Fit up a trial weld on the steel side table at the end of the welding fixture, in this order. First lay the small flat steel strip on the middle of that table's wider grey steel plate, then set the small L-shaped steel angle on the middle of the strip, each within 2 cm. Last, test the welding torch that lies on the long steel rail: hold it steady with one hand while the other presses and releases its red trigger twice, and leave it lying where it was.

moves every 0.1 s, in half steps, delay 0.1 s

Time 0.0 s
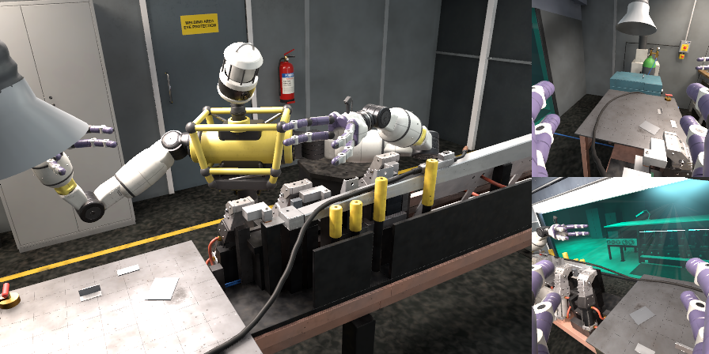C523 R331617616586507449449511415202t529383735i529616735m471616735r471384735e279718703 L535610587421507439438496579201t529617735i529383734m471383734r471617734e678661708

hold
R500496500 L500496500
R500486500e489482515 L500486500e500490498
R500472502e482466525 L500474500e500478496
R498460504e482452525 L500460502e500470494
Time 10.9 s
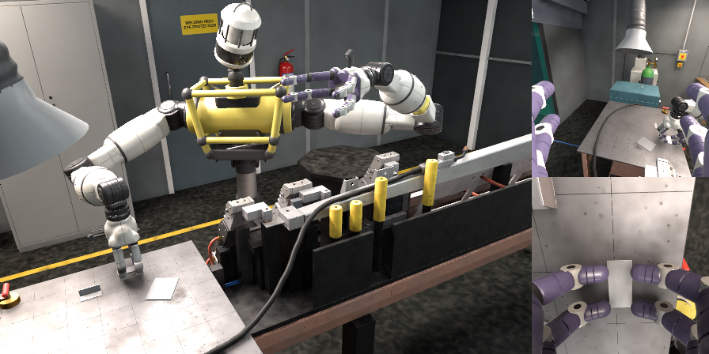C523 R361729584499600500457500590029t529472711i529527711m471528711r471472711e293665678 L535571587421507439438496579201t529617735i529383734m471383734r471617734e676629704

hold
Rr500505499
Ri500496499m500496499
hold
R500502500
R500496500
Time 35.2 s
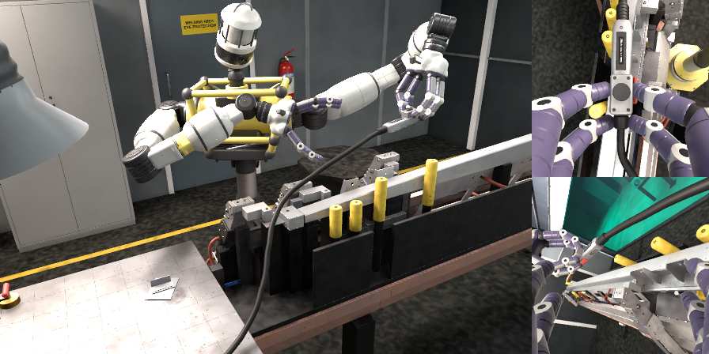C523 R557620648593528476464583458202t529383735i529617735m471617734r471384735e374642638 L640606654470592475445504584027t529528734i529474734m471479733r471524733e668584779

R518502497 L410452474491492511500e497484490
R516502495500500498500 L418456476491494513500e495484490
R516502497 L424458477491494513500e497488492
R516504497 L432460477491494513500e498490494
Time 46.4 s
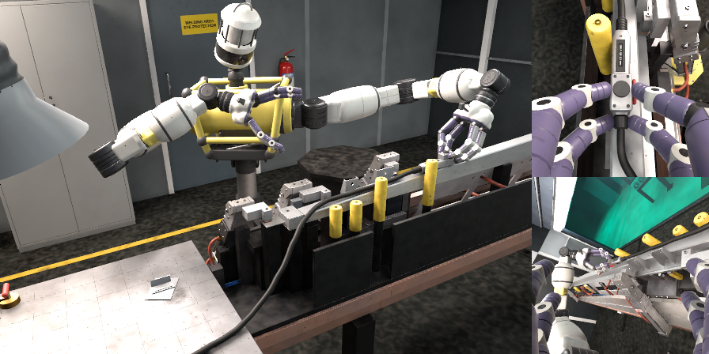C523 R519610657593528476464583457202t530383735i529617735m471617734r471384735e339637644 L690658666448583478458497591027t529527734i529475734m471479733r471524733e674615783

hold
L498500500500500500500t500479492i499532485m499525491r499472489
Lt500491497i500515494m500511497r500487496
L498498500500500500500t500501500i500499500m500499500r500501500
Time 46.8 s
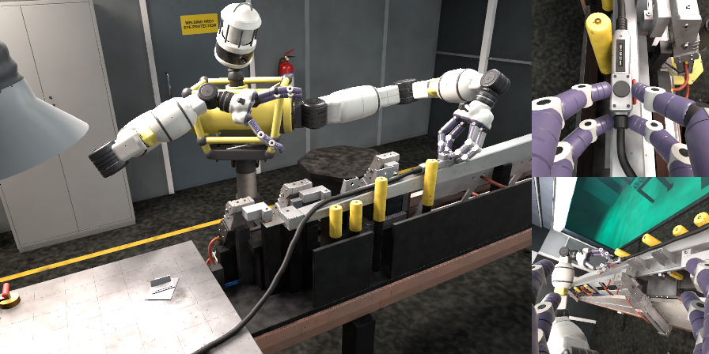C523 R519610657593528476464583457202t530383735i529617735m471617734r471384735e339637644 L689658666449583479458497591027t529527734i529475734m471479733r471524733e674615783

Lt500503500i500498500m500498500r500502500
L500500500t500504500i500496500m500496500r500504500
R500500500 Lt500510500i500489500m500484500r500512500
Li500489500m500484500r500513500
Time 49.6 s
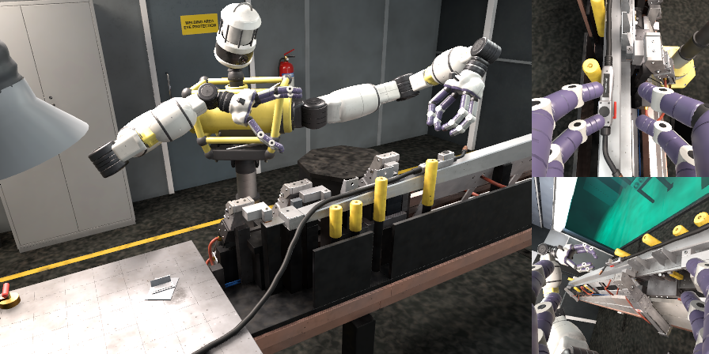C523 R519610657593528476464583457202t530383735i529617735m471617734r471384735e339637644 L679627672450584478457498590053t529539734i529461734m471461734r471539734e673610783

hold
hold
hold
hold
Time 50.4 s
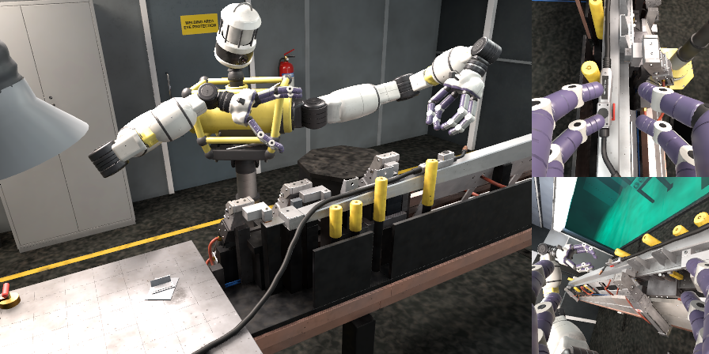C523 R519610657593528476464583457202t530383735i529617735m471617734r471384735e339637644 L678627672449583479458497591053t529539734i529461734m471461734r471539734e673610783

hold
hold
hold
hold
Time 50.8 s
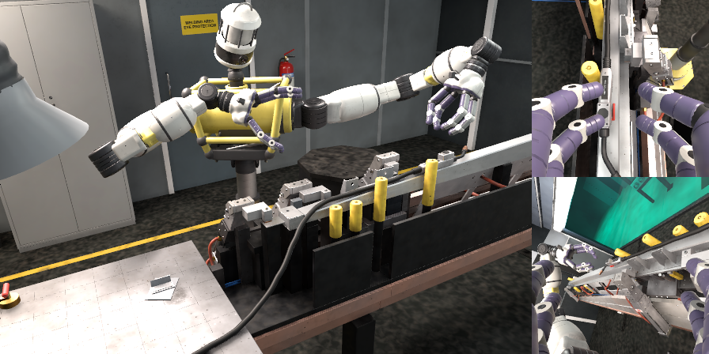C523 R519610657593528476464583457202t530383735i529617735m471617734r471384735e339637644 L678627672449583479458497591053t529539734i529461734m471461734r471539734e673610783

done
